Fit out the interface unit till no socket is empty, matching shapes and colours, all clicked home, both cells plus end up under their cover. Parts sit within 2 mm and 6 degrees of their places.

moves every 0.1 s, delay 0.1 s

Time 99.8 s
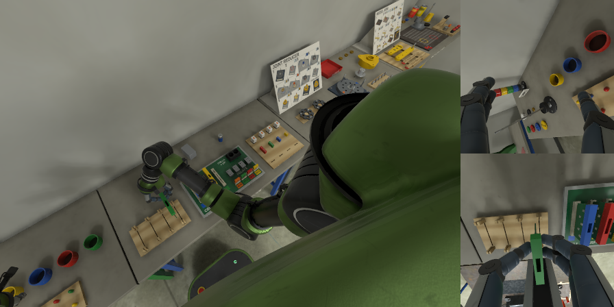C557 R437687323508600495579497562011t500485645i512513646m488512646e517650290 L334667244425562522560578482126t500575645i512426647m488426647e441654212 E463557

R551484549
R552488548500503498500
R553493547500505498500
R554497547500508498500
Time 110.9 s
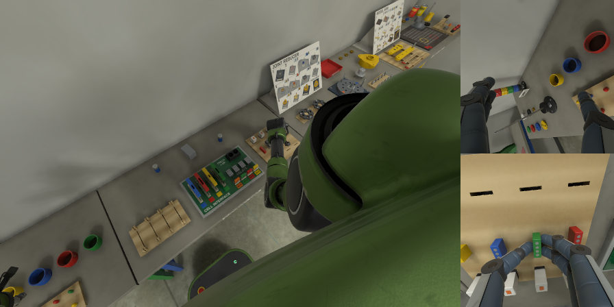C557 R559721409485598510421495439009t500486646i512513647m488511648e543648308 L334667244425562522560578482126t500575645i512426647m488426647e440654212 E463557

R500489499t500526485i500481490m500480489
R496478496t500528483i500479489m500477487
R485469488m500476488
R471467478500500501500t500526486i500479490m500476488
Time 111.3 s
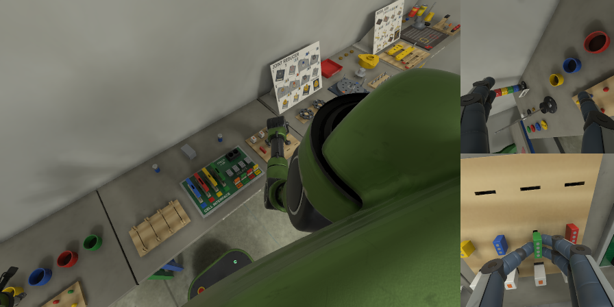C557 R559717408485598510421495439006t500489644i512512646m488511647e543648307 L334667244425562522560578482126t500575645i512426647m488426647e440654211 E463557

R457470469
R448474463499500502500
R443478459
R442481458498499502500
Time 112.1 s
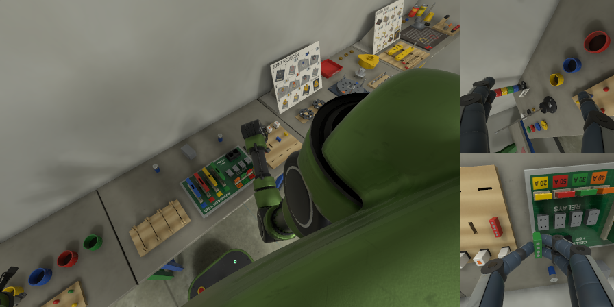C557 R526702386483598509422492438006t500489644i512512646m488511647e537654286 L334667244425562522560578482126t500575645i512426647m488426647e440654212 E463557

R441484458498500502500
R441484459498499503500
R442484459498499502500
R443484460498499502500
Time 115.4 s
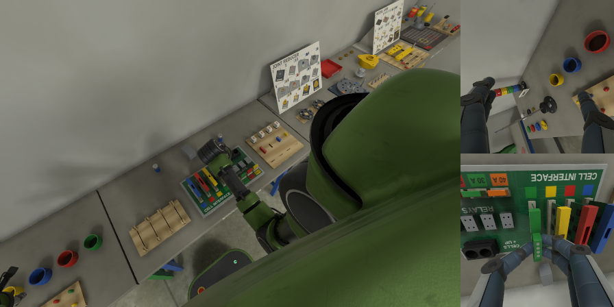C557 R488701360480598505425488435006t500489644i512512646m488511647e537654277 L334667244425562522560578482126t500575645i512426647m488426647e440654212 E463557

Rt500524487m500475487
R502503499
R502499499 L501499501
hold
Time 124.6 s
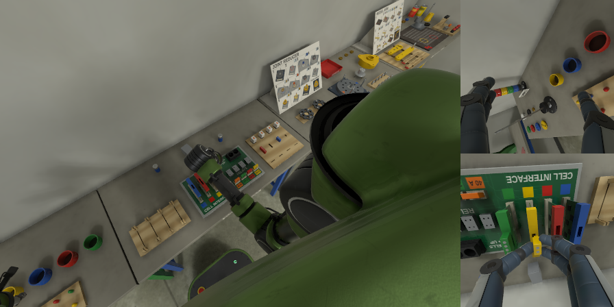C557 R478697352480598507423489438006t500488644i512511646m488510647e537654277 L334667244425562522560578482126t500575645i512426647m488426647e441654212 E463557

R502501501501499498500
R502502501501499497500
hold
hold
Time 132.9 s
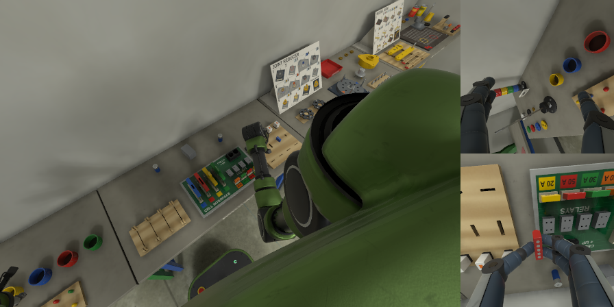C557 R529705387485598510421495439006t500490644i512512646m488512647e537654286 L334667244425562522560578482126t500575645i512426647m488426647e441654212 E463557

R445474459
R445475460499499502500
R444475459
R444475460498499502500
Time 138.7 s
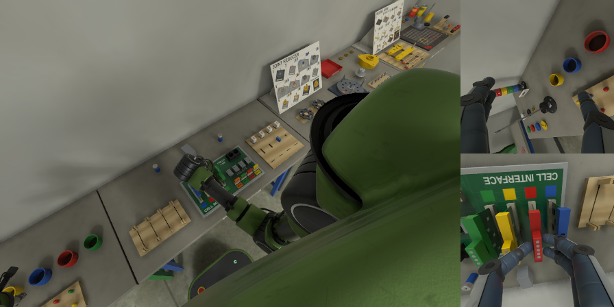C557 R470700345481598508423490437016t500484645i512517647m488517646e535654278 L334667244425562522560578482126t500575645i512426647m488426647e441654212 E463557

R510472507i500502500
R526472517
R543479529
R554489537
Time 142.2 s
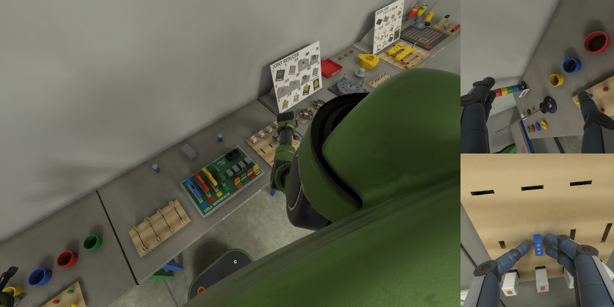C557 R571721418485598510421494439024t500480645i512520647m488520647e548642320 L334667244425562522560578482126t500575645i512426647m488426647e440654211 E463557

hold
hold
Rt500503501i500496500m500496500
R501498498t500504501i500495500m500495500
Rt500504500i500495500m500495500
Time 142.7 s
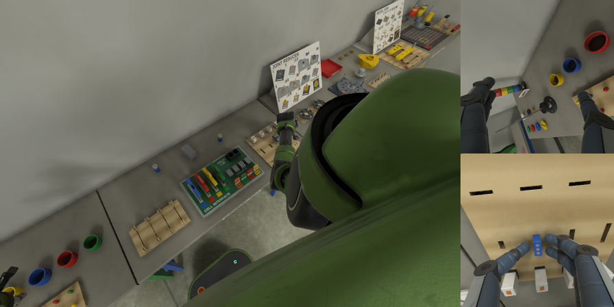C557 R571721418485598510421494439023t500480645i512519647m488519647e548642320 L334667244425562522560578482126t500575645i512426647m488426647e440654212 E463557

Rt500506500i500495500m500495500
Rt500506500i500495500m500495500
Rt500505500i500495500m500495500
Rt500501500i500499500m500499500
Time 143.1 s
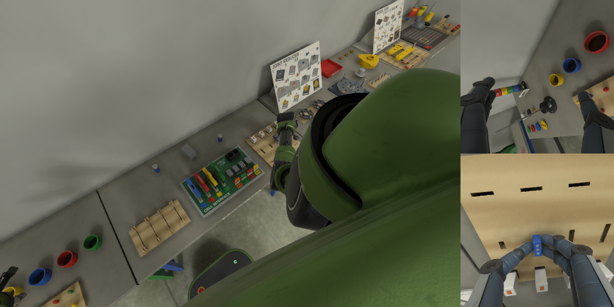C557 R571721418485598510421494439011t500486646i512513647m488513647e548642320 L334667244425562522560578482126t500575645i512426647m488426647e440654212 E463557

R499497499t500511494i500491496m500492496
R498489498t500522488i500483492m500484492
R495479496t500528483i500477489m500478489
R485473488i500478489m500478489
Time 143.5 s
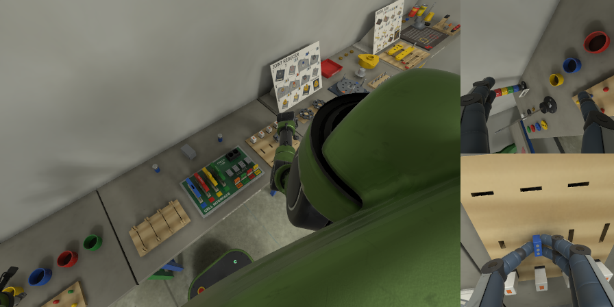C557 R571720418485598510421494439007t500489645i512512647m488512646e548643319 L334667244425562522560578482126t500575645i512426647m488426647e440654211 E463557

R472471479t500525485
R459475469t500525486
R451478464
R447481460499500501500
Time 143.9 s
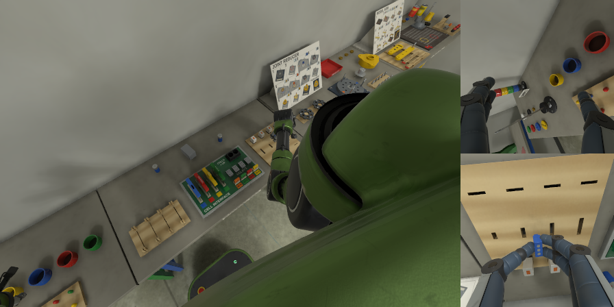C557 R566713414485598510421495439006t500490644i512512647m488512646e544647311 L334667244425562522560578482126t500575645i512426647m488426647e440654211 E463557

R446482459
R446483459
R445483459
R445483459499500502500
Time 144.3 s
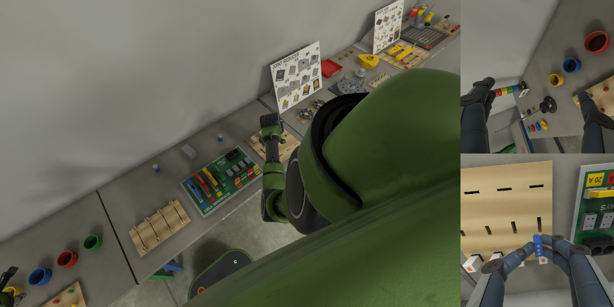C557 R547706400485598510421494439006t500490644i512512647m488512646e539652297 L334667244425562522560578482126t500575645i512426647m488426647e440654212 E463557

R445482459498499502500
R445482459
R445482460t500524486i500477488m500477489
R445483459
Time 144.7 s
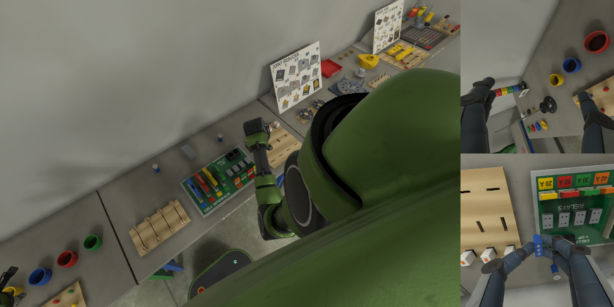C557 R529700388484598509421493438006t500490644i512512647m488512646e537654287 L334667244425562522560578482126t500575645i512426647m488426647e440654212 E463557

R446483460499500502500
R446483460
R446483459498500502500
R446482459
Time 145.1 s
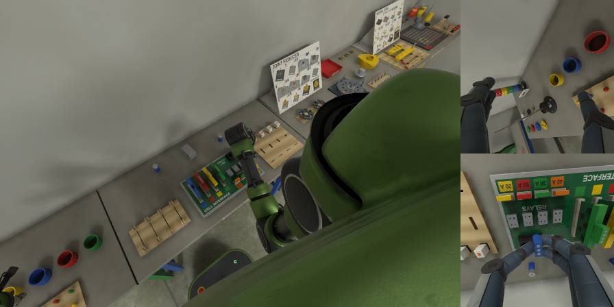C557 R511695375483598509422492439006t500489644i512512646m488512646e537654280 L334667244425562522560578482126t500575645i512426647m488426647e440654212 E463557

R446483459
R446486458498500502500
R445491458
R444495458
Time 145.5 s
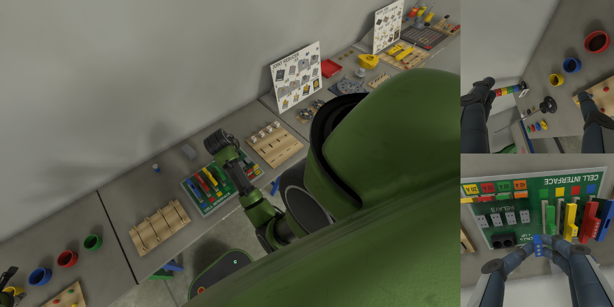C557 R494689362482598508422491439006t500489644i512512646m488512646e537654278 L334667244425562522560578482126t500575645i512426647m488426647e440654212 E463557

R444498459
R444501460
R447504462
R454511468
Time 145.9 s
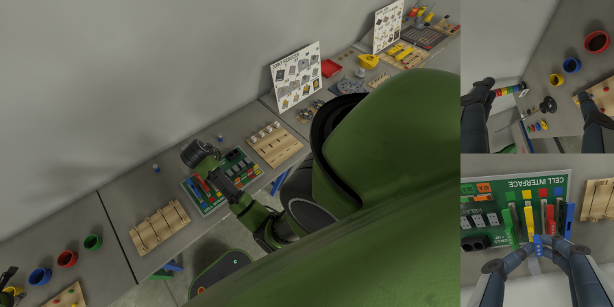C557 R476688349481598507422490439006t500489644i512512646m488512646e535654279 L334667244425562522560578482126t500575645i512426647m488426647e441654212 E463557

R463518474499500501500
R476522483
R487521490t500524487m500477488
R496515496
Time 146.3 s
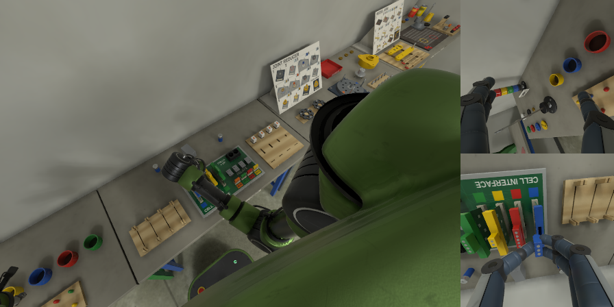C557 R463693340481598507422489439006t500489644i512512646m488512646e531654280 L334667244425562522560578482126t500575645i512426647m488426647e441654212 E463557

R499508498499499501500
hold
hold
hold
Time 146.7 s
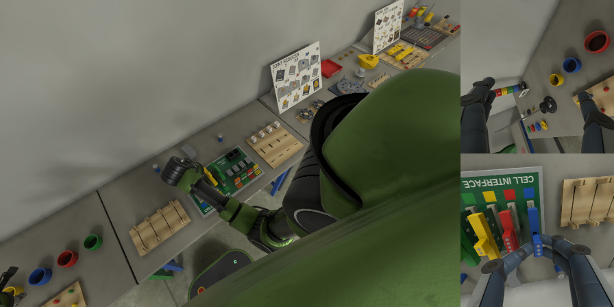C557 R461697339480598506422488439006t500489644i512512646m488512646e531654280 L334667244425562522560578482126t500575645i512426647m488426647e441654212 E463557

hold
hold
R502499500
R503499501
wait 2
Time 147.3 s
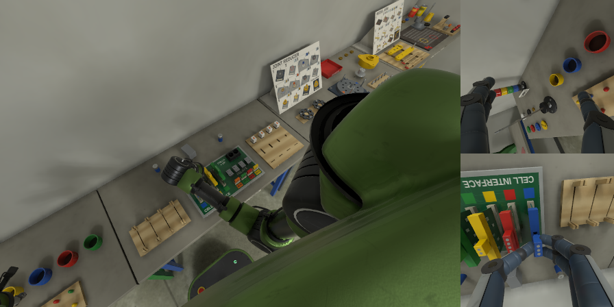C557 R461697339480598505422488438006t500489644i512512646m488512646e531654280 L334667244425562522560578482126t500575645i512426647m488426647e441654212 E463557

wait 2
R500502499
R500504499t500523488i500476487
R500504499
hold
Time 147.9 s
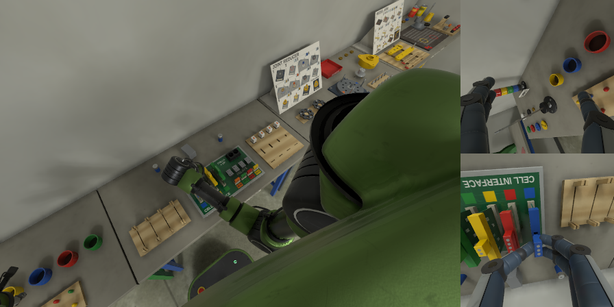C557 R461697339480598505422488438006t500489644i512512646m488512646e531654280 L334667244425562522560578482126t500575645i512426647m488426647e441654212 E463557

hold
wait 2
R501503499
R502505499
R502505499
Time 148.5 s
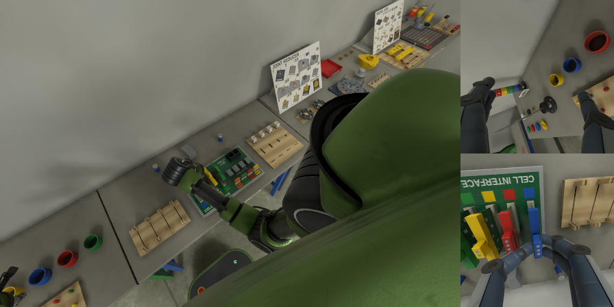C557 R461698339480598506422488438006t500489644i512512646m488512646e531654280 L334667244425562522560578482126t500575645i512426647m488426647e441654212 E463557

hold
hold
hold
hold
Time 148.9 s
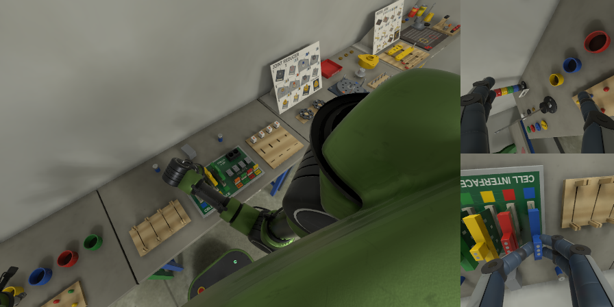C557 R461699339480598506422488438006t500489644i512512646m488512646e531654280 L334667244425562522560578482126t500575645i512426647m488426647e441654212 E463557

hold
R501504499
R501508499
R501511499
R502512499
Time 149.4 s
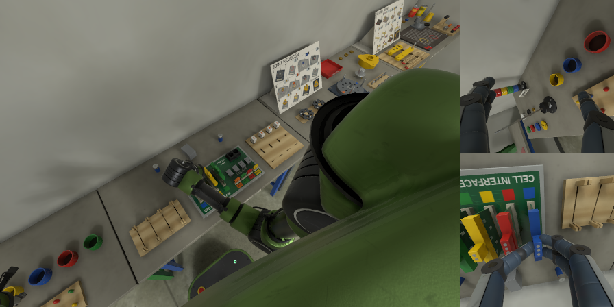C557 R461700339480598506422488438006t500489644i512512646m488512646e531654280 L334667244425562522560578482126t500575645i512426647m488426647e441654212 E463557

R502510499
R502507499
R502503499
R502499499
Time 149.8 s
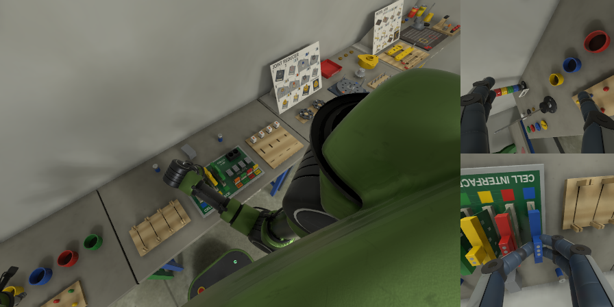C557 R461701339480598506422488438006t500489644i512512646m488512646e531654280 L334668244425562522560578482126t500575645i512426647m488426647e440654213 E463557

R502498499
hold
hold
hold
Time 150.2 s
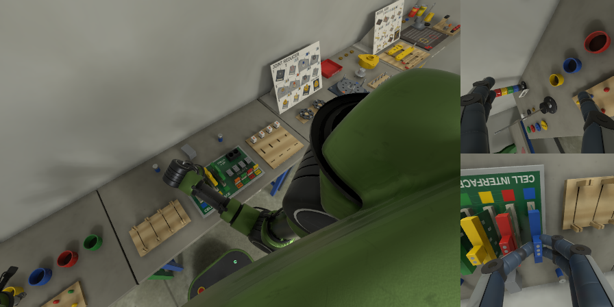C557 R461701338480598505422488438006t500489644i512512646m488512646e532654279 L334667244425562522560578482126t500575645i512426647m488426647e441654212 E463557

R501499499t500518492i500482492m500482492 L500490499501500501500
Rt500506498i500494498m500494498 L497480500501500503500
Rt500499500i500501500m500501500 L494466501502500506500
Rt500498500i500502500m500502500 L492457502503500509500
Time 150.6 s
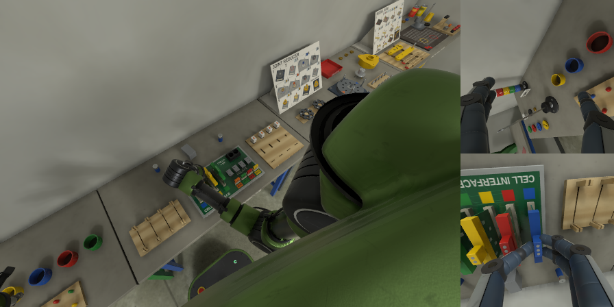C557 R461701338480598506422488438008t500488645i512512647m488512646e532654280 L333664244424561522559579483126t500575645i512426647m488426647e440654212 E463557

Rt500497499i500503499m500503499 L491450502504500512500
R501498500t500497499i500504499m500504499 L490447502504500515500
R501488500t500493500i500505500m500505500 L490447502504500515500
R502476503500501500500 L490451502504500514500
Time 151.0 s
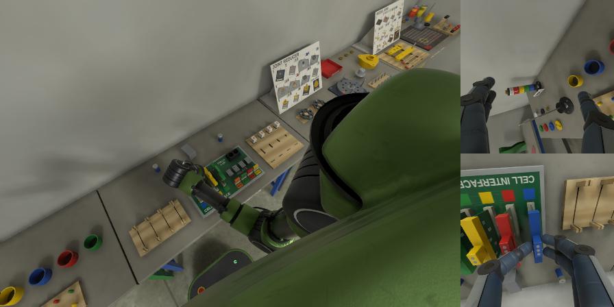C557 R461700338480598505422488438015t500484644i512516646m488516646e532654280 L330648245417550525548587486126t500575645i512426647m488426647e437653213 E463557

R507468515500505499500t500496501i500503501m500503501 L491458502503500511500
R513466530499509498500 L493466501503499508500
R519473546499515499500 L496477501
R521480555500520503500 L499488500501500503500
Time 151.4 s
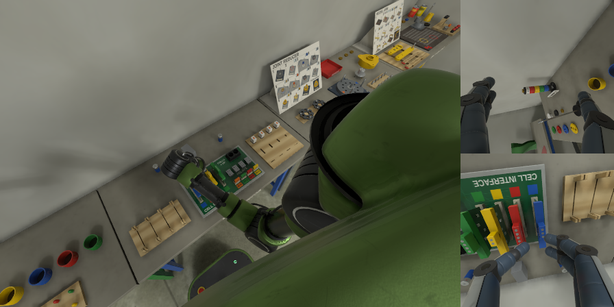C557 R463691344482598506419488443024t500479645i512519647m488520647e529654282 L326635246411539526537592490126t500575645i512426647m488426647e433652214 E463557

R520488552502527509500
R516492543504533516500
R511495531505537521500
R506497523505539523500
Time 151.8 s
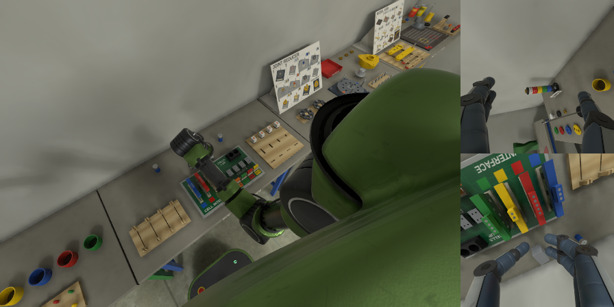C557 R469687360474596514407479469024t500479645i512520647m488520647e526652287 L326633245411537526536593490126t500575645i512426647m488426647e432652214 E463557

R503498518504540522500
R501498516503540521500
R500498515502541521500
R500498514501542520500
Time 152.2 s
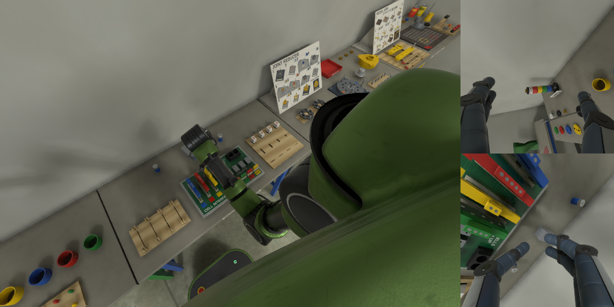C557 R469686367462586533410457509024t500479645i512520647m488520647e528653287 L326633246411537526535593490126t500575645i512426647m488426647e432652214 E463557

R500498513499542519500 L501499500
R501498512497542518500
R502498511496543517500
R502498511494543516500
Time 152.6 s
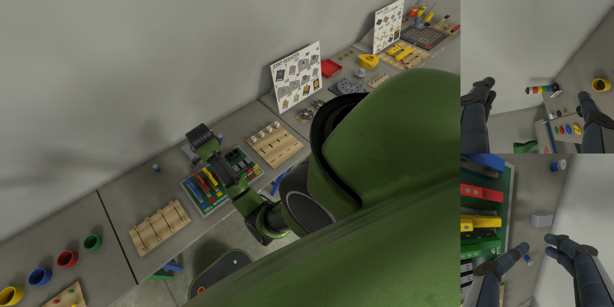C557 R469686371463579549431442543024t500479645i512520647m488520647e530653287 L326633246411537526535593490126t500575645i512426647m488426647e432652214 E463557

R502499511493543515500
R502499511491543514500
R503498510490543513500
R503497509488543512500
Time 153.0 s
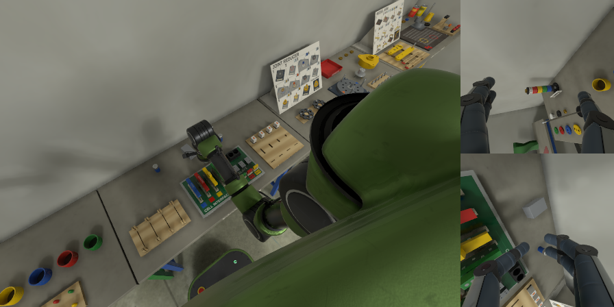C557 R469685376478578558475438574024t500479645i512520647m488520647e528653289 L326633246411537526535593490126t500575645i512426647m488426647e432652214 E463557

R503497507486543511500
R503496507485542510500
R504497506483542508500
R504496506481541507500
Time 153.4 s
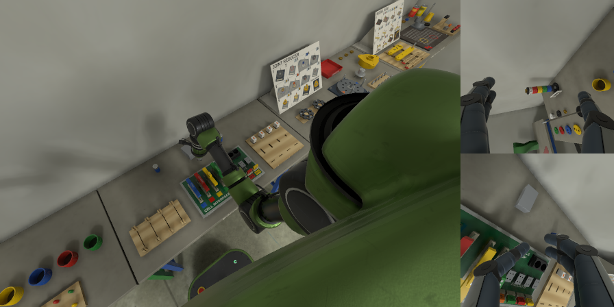C557 R470685378495585552521449584024t500479645i512520647m488520647e525651295 L326633246411537526535593490126t500575645i512426647m488426647e432652214 E463557

R504496506479541506500
R506496507477540505500
R508495509475538504500
R511494513474537504500
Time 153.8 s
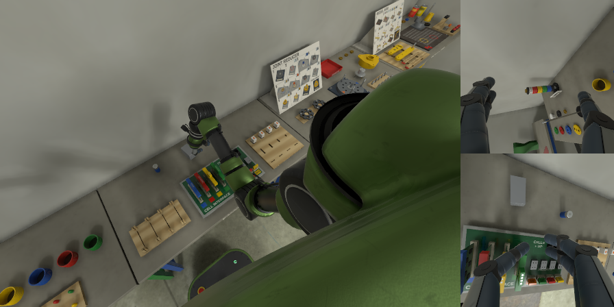C557 R472684380509595530560471574024t500479645i512520647m488520647e522648303 L326633246411537526535593490126t500575645i512426647m488426647e432652214 E463557

R516492526476537504500
R520491538480537505500
R520491545489539505500
R518492545497542504500
